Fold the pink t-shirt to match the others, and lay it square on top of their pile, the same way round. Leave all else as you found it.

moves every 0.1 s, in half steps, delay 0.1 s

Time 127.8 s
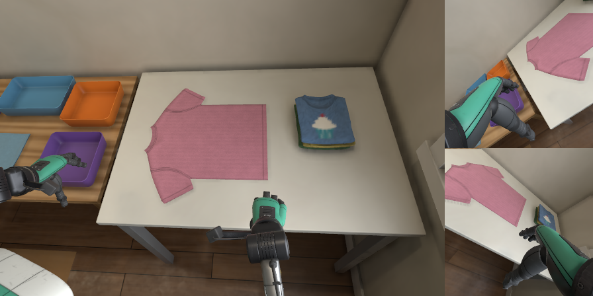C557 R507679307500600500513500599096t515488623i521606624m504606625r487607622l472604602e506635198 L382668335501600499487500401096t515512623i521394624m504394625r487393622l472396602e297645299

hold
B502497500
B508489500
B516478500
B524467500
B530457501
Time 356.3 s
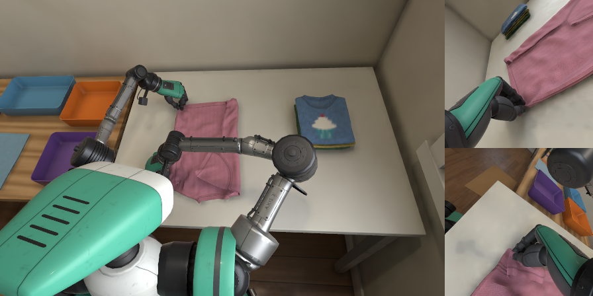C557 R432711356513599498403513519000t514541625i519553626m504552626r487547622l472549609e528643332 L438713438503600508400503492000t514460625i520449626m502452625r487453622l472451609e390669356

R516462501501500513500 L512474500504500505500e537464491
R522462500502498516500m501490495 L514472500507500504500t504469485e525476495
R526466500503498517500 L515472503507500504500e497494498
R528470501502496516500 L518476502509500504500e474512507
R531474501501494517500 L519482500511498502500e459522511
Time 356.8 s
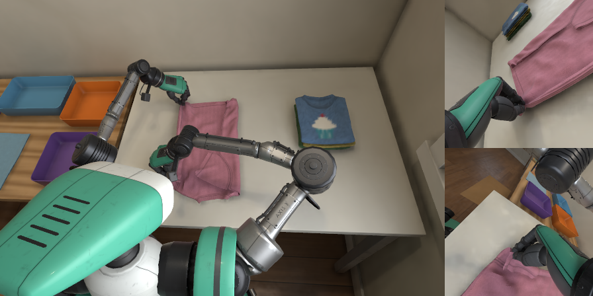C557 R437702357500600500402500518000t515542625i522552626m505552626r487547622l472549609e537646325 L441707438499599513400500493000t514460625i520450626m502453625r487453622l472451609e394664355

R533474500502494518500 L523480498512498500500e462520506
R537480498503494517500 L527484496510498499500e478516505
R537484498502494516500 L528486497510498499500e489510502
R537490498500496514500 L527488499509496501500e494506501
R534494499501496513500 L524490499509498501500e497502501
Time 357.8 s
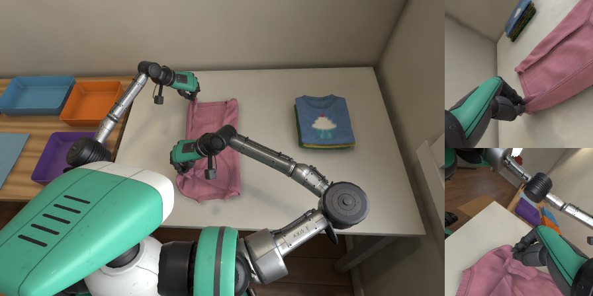C557 R450696357479598502403479511000t515542625i522552626m505552626r487547622l472549609e552658308 L451701438497597526401500490000t514460624i520450626m502453625r487453622l472451609e387669356

hold
hold
hold
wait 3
R506500499501498503500e503492492 L506500499502498501500
R510500499501498506500 L510502499503498502500
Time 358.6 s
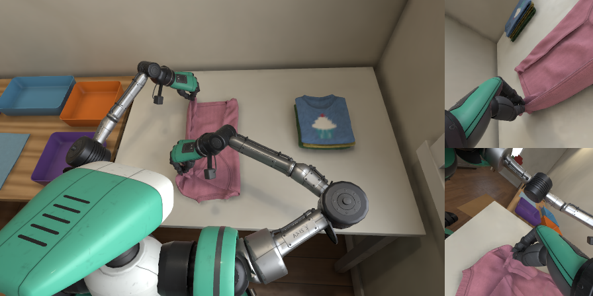C557 R450696357479598502403479511000t515542625i522552626m505552626r487547622l472549609e552657308 L451702438497597526401500490000t514460624i520450626m502453625r487453622l472451609e386669356

R517500499501498510500 L516502498505498503500
R518504498500498512500 L516504498506498502500
R522506500501498513500 L518504498506498502500
R523510498501496513500 L518506498506498502500
R527512499501496513500 L521508497508498503500
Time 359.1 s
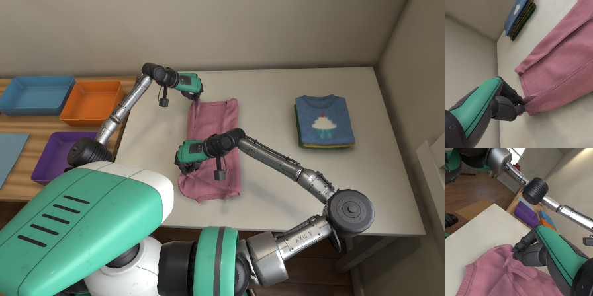C557 R454697357470595502405470509000t515542625i522552626m505552626r487547622l472549609e556661302 L455703438495595530401499488000t514460624i520450626m502453625r487453622l472451609e387670356

R529514500500496514500e512512470 L521510497508496503500
R531514501502496516500e510508471 L518510498508496503500
R530516498502496516500e510508471 L518510498508496503500
R530518498500496514500e509512472 L518512498507498504500
R532520499500496514500e508510477 L518514498505498503500
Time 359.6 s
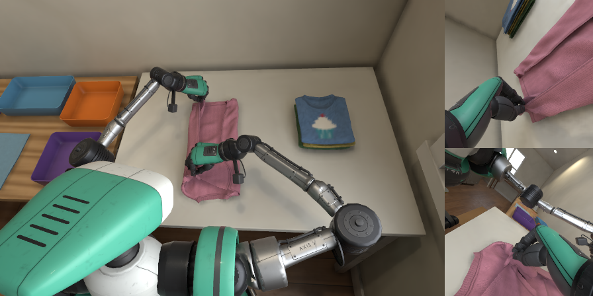C557 R461701356458591502409458505000t515542625i522552626m505552626r487547622l472549609e558664294 L460705438491593536401497485000t514460624i520449626m502453625r487453622l472451609e388671356

R532520499501496513500e506504480 L516514498503498502500t505469485
R530522498501496510500 L513520499503498502500
R528522501500496507500 L512514500
R526524500498496506500 L511514498502498501500e507496497
R523522498499496504500 L509514497502498501500e504494498
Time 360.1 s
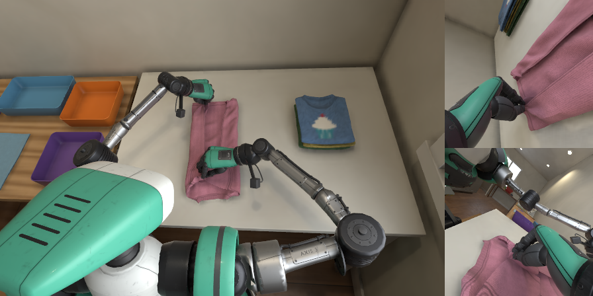C557 R468706357449586500414449502000t515542625i522552626m505552626r487547622l472549609e559666291 L463709438489592538402495483000t514460624i520449626m502453625r487453622l472451609e390673356

R520518499499498504500 L508510498e503494499
R513512499 L504510498502500501500
hold
R500500500
hold
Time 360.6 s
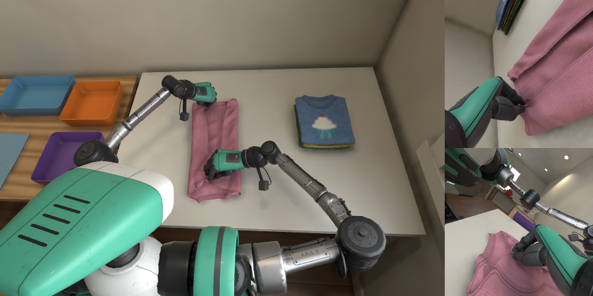C557 R472709356447585499415447501000t515542625i522552626m505552626r487547622l472549609e559667290 L465712438488591539402494483000t514460624i520449626m502452626r487453622l472451609e391672356

L500498500
hold
hold
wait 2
L503502499501498498500
R501500498 L506504499
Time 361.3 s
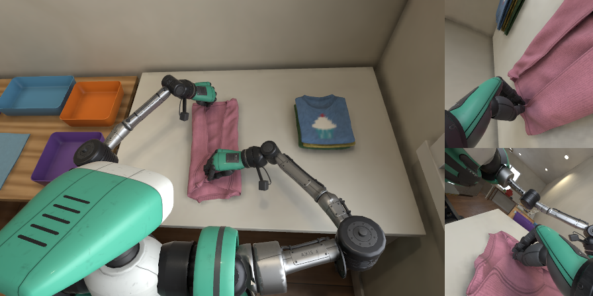C557 R471709356447585499415447501000t515542625i522552626m505552626r487547622l472549609e559667290 L465711438488591539402495482000t514460624i520449626m502452625r487453622l472451609e391672356

R503500499 L507506500502498497500
L509506501502496497500
L507508500502496497500
R501502498 L508506498
L504504498501498498500
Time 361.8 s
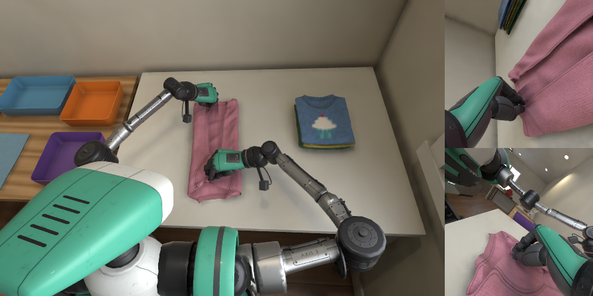C557 R472709356447585499415447501000t515542625i522552626m505552626r487547622l472549609e559667290 L467712438489591541402498480000t514460624i520450626m502452626r487453622l472451609e390673356

hold
hold
L500502500
R499502502
hold
R500500500
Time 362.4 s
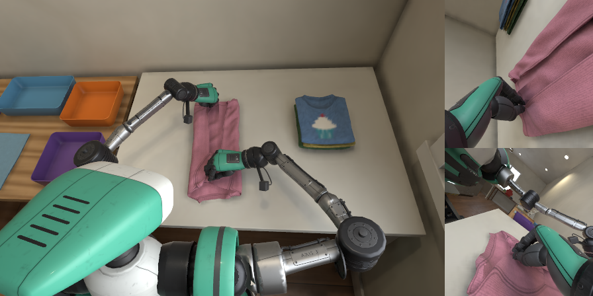C557 R472710356447585499415447501000t515542625i522552626m505552626r487547622l472549609e559667289 L467712437490591541402498479000t514460624i520450626m502452626r487453622l472451609e390673356

hold
hold
hold
B498500500
B489500500
B473500500
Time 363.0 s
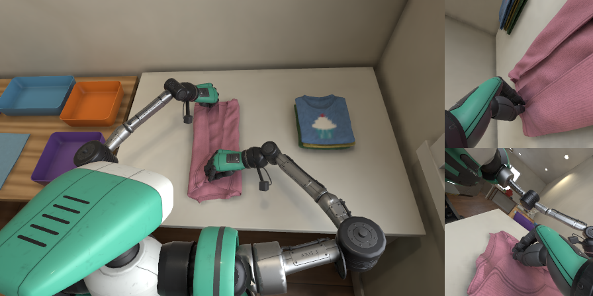C557 R472710355447585499415447501000t515542625i522552626m505552626r487547622l472549609e559667288 L467713437490591541402498479000t514460624i520450626m502452626r487453622l472451609e390673354

B457500500
B447500500
R499498494502500501500 B445500500
Lm503509495 B450500500
B461500500
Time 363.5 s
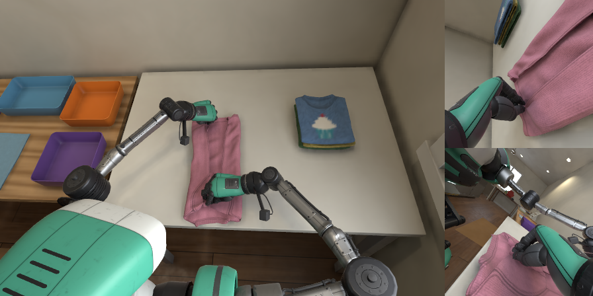C557 R470709330447585500415447501000t515542625i522552626m505552626r487547622l472549609e558667264 L466712411489591541402498479000t514460624i520449626m503452626r487453622l472451609e388674330

B477500500
R501502506
hold
hold
hold
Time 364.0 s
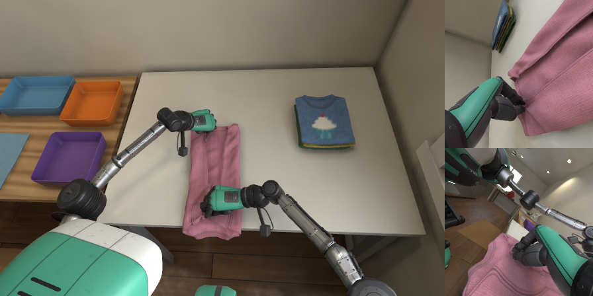C557 R470710325447585499415447501000t515542625i522552626m505552626r487547622l472549609e557667258 L465712406490591541402498479000t514460624i520450626m505452626r487453622l472451609e388673324

hold
hold
hold
L500500500
hold
Rt504531485i497483493r500501500 Lt505470486i499518492m500509495r500499500
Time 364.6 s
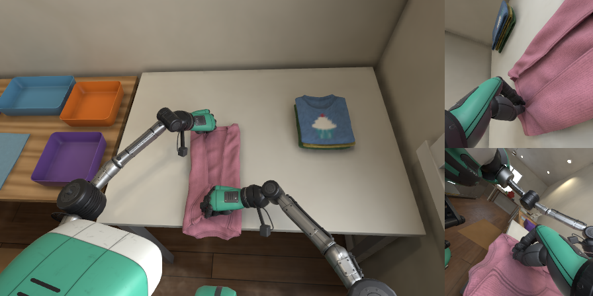C557 R470710325447585500415447501000t515542625i522552626m505552626r487547622l472549609e557667258 L465712406489591541402498479000t514460624i520450626m505452626r487453622l472451609e388673324

R497498501t503519491i498491496m499497497r499506500l499505501 L502500501t503481491i500507497m499502497r500494501l499495501
R496496499t501498497i498508500m499509499r500512501l498514501 Lt501500498i500494500m498487501r499483502l499488501
R494494501t500483500i496518500m499515500r499522502l500520500 L504500501t500513500i500486500m498484499r499483500l500481500
R494494501t502482500i499516500m500515500r500515500l501514500 L504498501t501516501i500484500r501489499l500487500
R494494501t500485501i499512499m500509500r501509499l501506499 L504496501i500484499m500491499r501493499l501495499e503488499
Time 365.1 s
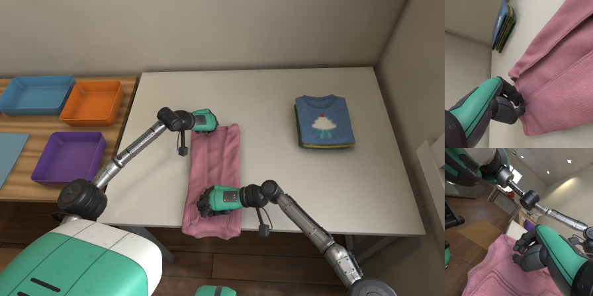C557 R469709325447585500415447501014t515533624i521562626m504564625r487564623l471566610e557667258 L466712406489591541402498479011t515466624i521442625m504438625r487437622l472435610e389673324

R494494498t500495500i500504499m500503500l501503499 L503494499t500505500i500489499m500496500l501497499e502484501
R494494498 L503492499i500493499e503486499
R497494498 L504490501t500499500i500499500e506486499
R506488499 L507480500t500496500i500497501r500502500l500501500e508478498
R516484498 L507468500t500492499i500501501m500501500l500502500e510472499
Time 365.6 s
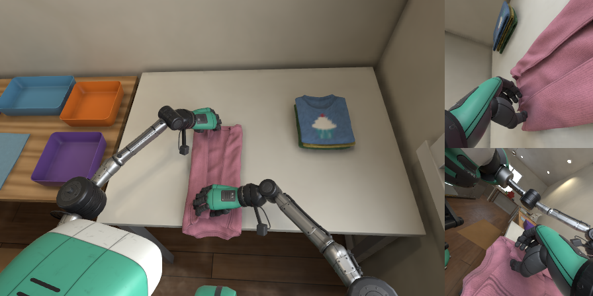C557 R468707325447585500415447501029t515525624i521569625m504569625r488569622l472570609e557666259 L467711406489591541402498479029t515474624i521428624m504433625r488432622l473431609e390670324

R520478499 L508458498t500501500i500501501m500499500r500499500l500499500e511468498
R523478498 L506462499498498499500i500504500m500499500
R523474501501502496500 L501468498496492499500i500505500r500499500
R524474504500506493500 L497474498492486497500
R524472506499508490500 L494476498491484496500m500501500
